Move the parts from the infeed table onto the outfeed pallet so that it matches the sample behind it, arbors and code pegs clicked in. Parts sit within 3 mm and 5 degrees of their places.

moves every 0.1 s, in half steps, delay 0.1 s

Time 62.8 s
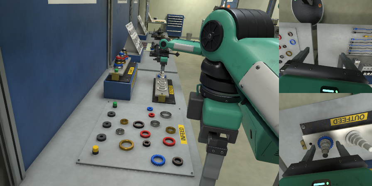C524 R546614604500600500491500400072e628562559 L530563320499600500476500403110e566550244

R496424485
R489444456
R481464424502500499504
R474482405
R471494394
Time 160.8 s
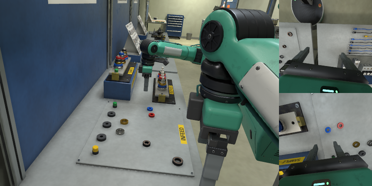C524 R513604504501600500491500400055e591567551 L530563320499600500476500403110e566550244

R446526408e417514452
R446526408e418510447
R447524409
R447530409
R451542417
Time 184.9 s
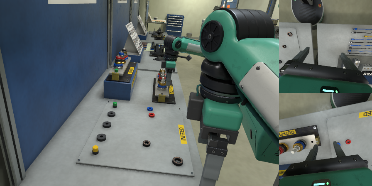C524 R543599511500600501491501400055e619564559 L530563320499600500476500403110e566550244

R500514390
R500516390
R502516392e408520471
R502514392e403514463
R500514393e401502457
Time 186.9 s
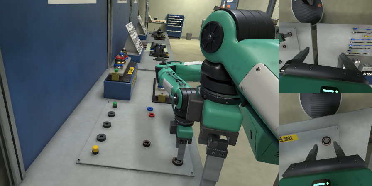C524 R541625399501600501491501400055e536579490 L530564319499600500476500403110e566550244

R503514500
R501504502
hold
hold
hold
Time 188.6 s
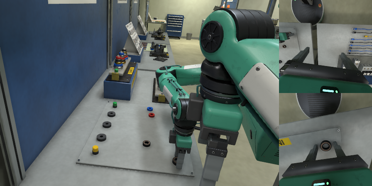C524 R541633399500600500491500400055e538583491 L530563320499600500476500403110e566550244

R503498500500500500460
R501498502500500500460
R501498502500500500460
R501500502500500500490
R503500500500500500490
R503500500500500500490
hold
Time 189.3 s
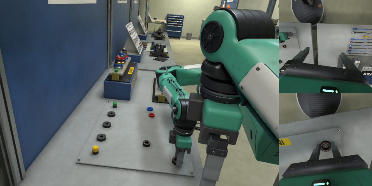C524 R541633398500600501491501400038e538583491 L530563320499600500476500403110e566550244

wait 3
R503484500e496486501
R502466503
R501440514
R502422529
R501424559
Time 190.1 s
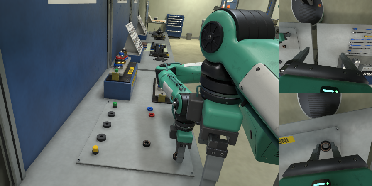C524 R541626399500600500491500400038e537579491 L530564319499600500476500403110e566550244

R502442586
R502462603
R502474610
R502480610
R502482610
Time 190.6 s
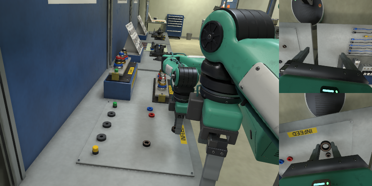C524 R541611422500600500491500400038e546571514 L530563320499600500476500403110e566550244

R502482610
R502482610
R502482610e594480579
R502482610e597478570
R501482609
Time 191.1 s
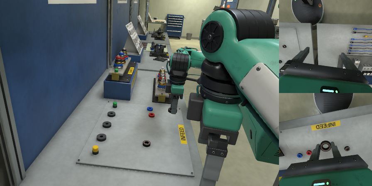C524 R541607449500600500491500400038e570567539 L530563320499600500476500403110e566550244

R501482609
R502482610
R502480610
R501480609
R501482609
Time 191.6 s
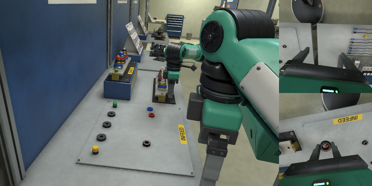C524 R541601483500600499491499400038e598563554 L530563320499600500476500403110e566550244

R501482609
R502482610
R501482609
R501484609
R501486609503500500500
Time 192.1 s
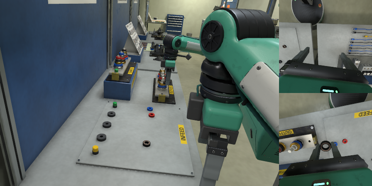C524 R541597513500600499491499400038e620560559 L530563320499600500476500403110e566550244

R501490609
R501496609
R501500602
R501510579
R501520552
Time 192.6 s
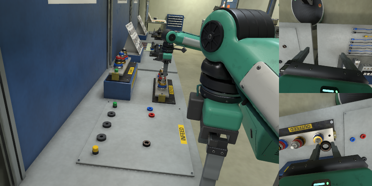C524 R541595540500600500491500400038e631559559 L530563320499600500476500403110e566550244

R501522524
R502518509
R503510500
R500502497
R500498497
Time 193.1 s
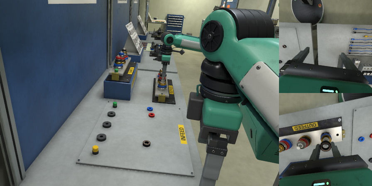C524 R541600550500600500491500400038e633559559 L530563320499600500476500403110e566550244

hold
hold
hold
R502498496
hold
hold
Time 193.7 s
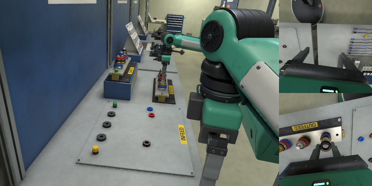C524 R541600550500600500491500400038e633559559 L530563320499600500476500403110e566550244

hold
R502506499
R503518498
R506524498
R504522499
R502518499
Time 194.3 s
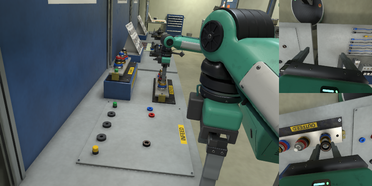C524 R542604549500600500491500400038e633560559 L530563320499600500476500403110e566550244

R502514499
R502512499
R503512500
R502518499
R502522499
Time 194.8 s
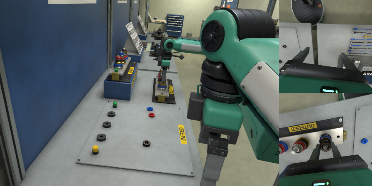C524 R542607549499600501491501400038e634560559 L530563320499600500476500403110e566550244

R503526500
hold
hold
hold
R502514499
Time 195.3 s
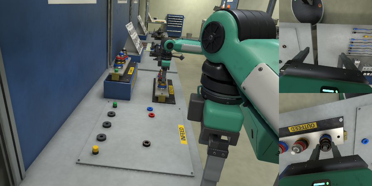C524 R542607550499600502491502400038e634560559 L530564319499600500476500403110e566550244

R502506499
R503500500
R503496500
R503490500
R503488500
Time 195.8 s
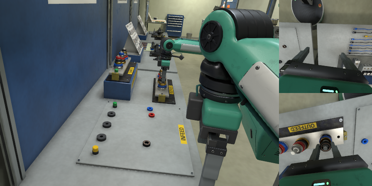C524 R542607550500600500491500400038e634561559 L530563320499600500476500403110e566550244

R502492499
R502496499
hold
hold
R502500499497500502500
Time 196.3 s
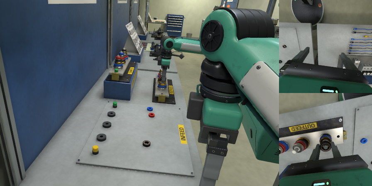C524 R542606550500600500491500400038e634560559 L530563320499600500476500403110e566550244

R502500499496500505500
R502500499495500506500
R502498499495500506500
hold
hold
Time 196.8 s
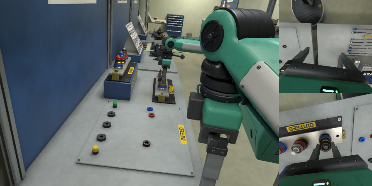C524 R542606550495600496491496400038e636560559 L530563320499600500476500403110e566550244

hold
R502502499
R502506499
R503510500
R503512500
R503516500
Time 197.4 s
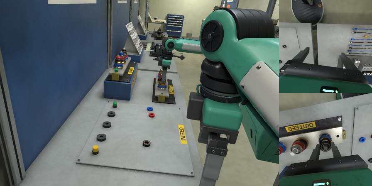C524 R541607550495600496491496400038e636560559 L530563320499600500476500403110e566550244

R503520500
R500510500
R500504500
hold
hold
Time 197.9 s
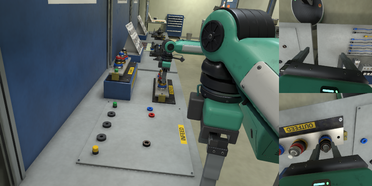C524 R542610550495600496491496400038e637560559 L530563320499600500476500403110e566550244

hold
R500500500
hold
hold
hold
R502498499
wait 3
R502498499500500500515
R502498499500500500514
hold
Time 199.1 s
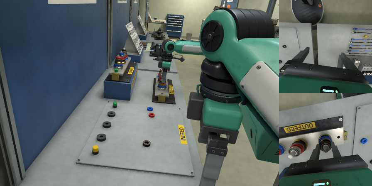C524 R542610550495600496491496400046e637560559 L530563320499600500476500403110e566550244

hold
R502496499
R500484500
R500468500
R501446494
R497436482
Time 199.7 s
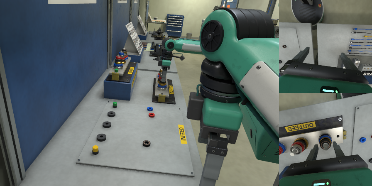C524 R541608550495600496491496400052e636560559 L530563320499600500476500403110e566550244

R491450454
R485474426502500499496
R481492404
R478504394
R477512392
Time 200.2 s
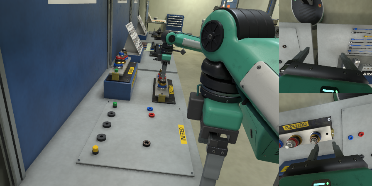C524 R539597538496600497491497400048e628561559 L530563320499600500476500403110e566550244

R478514394499500498500e431512494
R478516394e422512489
R478518394500500500500e419514485
R480518393500500500500
R478516394500500500500
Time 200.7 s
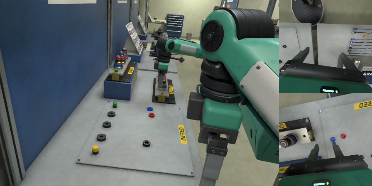C524 R532600509497600498491497400048e609565557 L530563320499600500476500403110e566550244

R478518394
R478520394502500499500
R478518394
R478518394
R480518396499500498500
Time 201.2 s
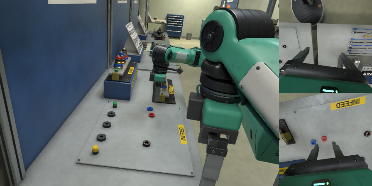C524 R525607476498600499491499400048e583570547 L530563320499600500476500403110e566550244

R480516396
R478516394e417510432
R480518396500500500500
R478520397
R479524398
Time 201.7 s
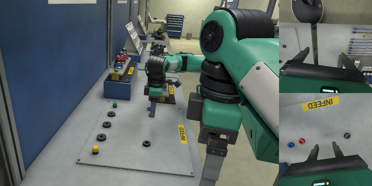C524 R519611450499600500491499400048e559575529 L530563320499600500476500403110e566550244

R482536406500498500500
R486550421
R492554449
R496548475
R500534493
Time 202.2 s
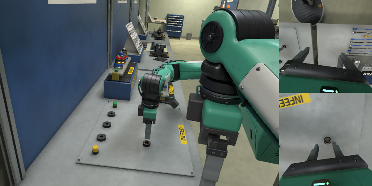C524 R513623424500600501491501400048e546582509 L530564319499600500476500403110e566550244

R503520500
R502508503
hold
hold
hold
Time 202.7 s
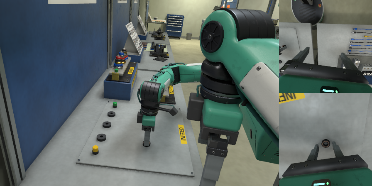C524 R513629423500600500491500400048e546585508 L530563320499600500476500403110e566550244

hold
hold
R502500503
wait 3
R503508500
R502516499
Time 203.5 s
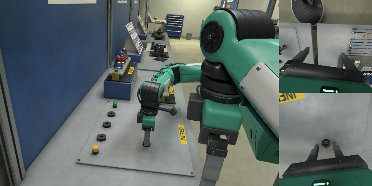C524 R513629423500600500491500400048e547585509 L530563320499600500476500403110e566550244

R502516499
R503512500
hold
hold
R503498500500502500460
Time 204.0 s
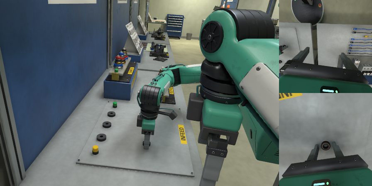C524 R513633423500600500491500400048e547587508 L530563320499600500476500403110e566550244

R503498500500502500460
R501498502500500500463
R501498502
hold
hold
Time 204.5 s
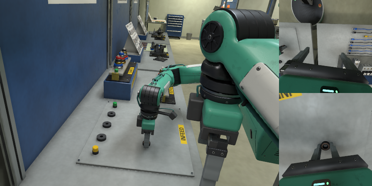C524 R513633423500600500491500400031e547587508 L530563320499600500476500403110e566550244

R503484500
R502466503e494478502
R504440512e494466509
R506422528e500460520
R512424556e517462542
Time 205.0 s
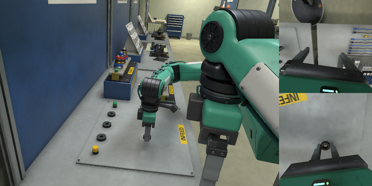C524 R513623424500600500491500400031e546582509 L530564319499600500476500403110e566550244

R517438582e535446571
R520458597e551440585
R520470604
R522476606
R522478606
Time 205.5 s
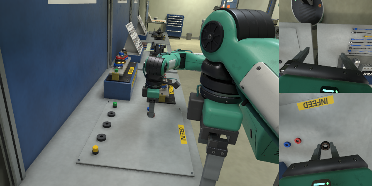C524 R517610448500600500491500400031e557570528 L530563320499600500476500403110e566550244

R522478606
R522478606
R520478607
R520478607e585480551
R522478606e581476542
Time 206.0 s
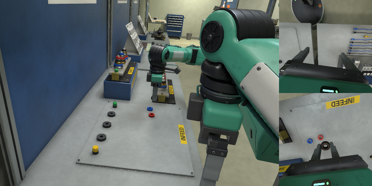C524 R523604477500600499491499400031e579567546 L530563320499600500476500403110e566550244

R522478606502500499500
R522476606
R522476606
R522480606
R520480604
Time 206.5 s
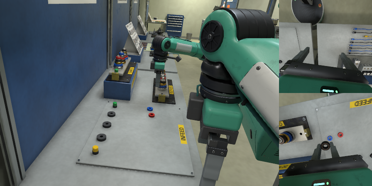C524 R528598507500600500491500400031e602562556 L530563320499600500476500403110e566550244

R520482604
R520486607
R521490609e552488506
R522492606e549486506
R522494606
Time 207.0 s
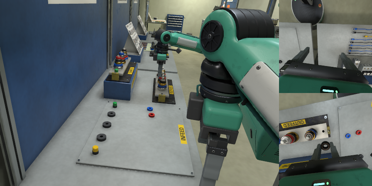C524 R534595536500600499491499400031e620560559 L530563320499600500476500403110e566550244

R522496606
R522498606
R520500607
R520498607
R522498606
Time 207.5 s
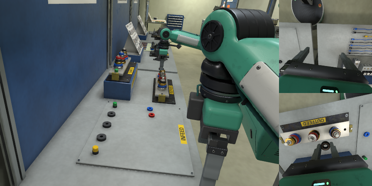C524 R539594566500600499491499400031e629558559 L530563320499600500476500403110e566550244

R522498606
R520498604
R519500603
R519504598e478496501
R513512575e480496500
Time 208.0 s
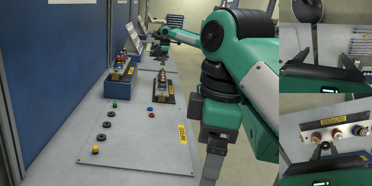C524 R545595595500600499491499400031e629559559 L530563320499600500476500403110e566550244

R510518550
R506520525
R502516509
R500508500
hold
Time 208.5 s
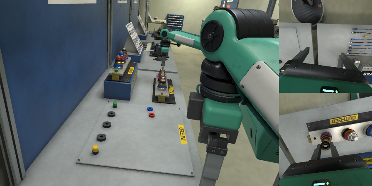C524 R547600605500600500491500400031e626559559 L530563320499600500476500403110e566550244

hold
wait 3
R501496494
hold
hold
R500498497
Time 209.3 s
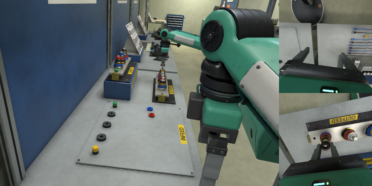C524 R546600605500600500491500400031e627559559 L530563320499600500476500403110e566550244

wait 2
R503502498
R503508498
R503510498
R502508499
R502506499
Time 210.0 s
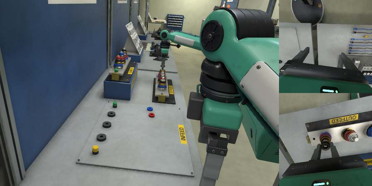C524 R546602604500600500491500400031e627559559 L530563320499600500476500403110e566550244

R500508497
R502510499
R502510499
R500512497
R502510496
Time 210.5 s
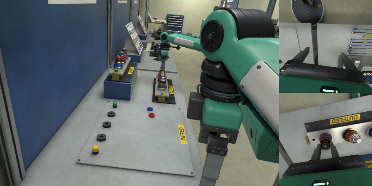C524 R546605605500600500491500400031e627560559 L530563320499600500476500403110e566550244

R502506499
hold
hold
hold
R502498499500500500515
R502498499500500500514
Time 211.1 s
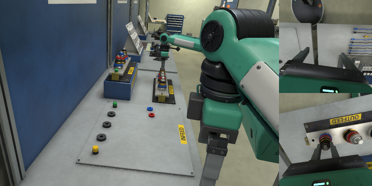C524 R546607604500600500491500400031e627560559 L530563320499600500476500403110e566550244

hold
hold
R502490496
R502476496
R500462490
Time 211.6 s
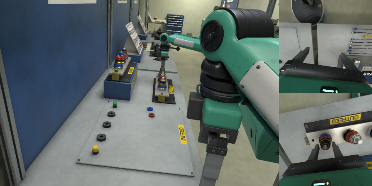C524 R546606604500600500491500400045e627560559 L530563320499600500476500403110e566550244

R495450474
R489456448
R481472417
R477486395500500500504
R476494391
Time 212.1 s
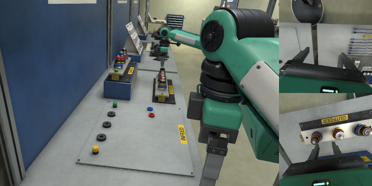C524 R543596590500600500491500400045e628559559 L530563320499600500476500403110e566550244

R476498391
R475500389
R474500388
R475498389e473500500
R475500389e467498500
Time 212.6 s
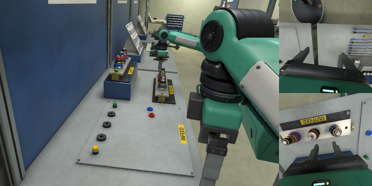C524 R536596561500600501491501400049e627560559 L530563320499600500476500403110e566550244

R475504389
R476512391
R476520391
R476528394
R476536398
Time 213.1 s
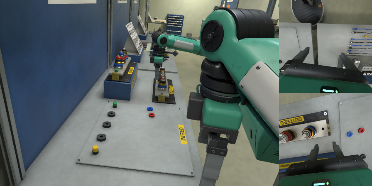C524 R528600531500600500491501400049e617561559 L530563320499600500476500403110e566550244

R479544401
R481552404
R481560412e445524483
R484570422e448528481
R487572440e460532483
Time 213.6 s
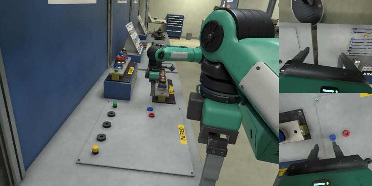C524 R522612507501600500491501400049e601567555 L530563320499600500476500403110e566550244

R494564465e480528490
R498548484e491518494
R502530496
R503516498
R503506500
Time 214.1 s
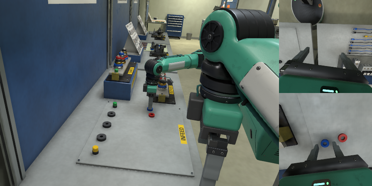C524 R520628498500600500491500400049e595573552 L530563320499600500476500403110e566550244

hold
hold
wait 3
R502498503
hold
hold
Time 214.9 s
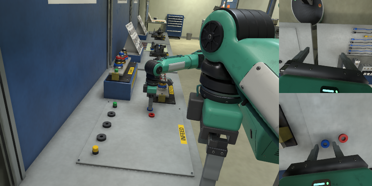C524 R520629498500600500491500400049e596574552 L530563320499600500476500403110e566550244

hold
R503510500
R501518502
R500518500
R502512499
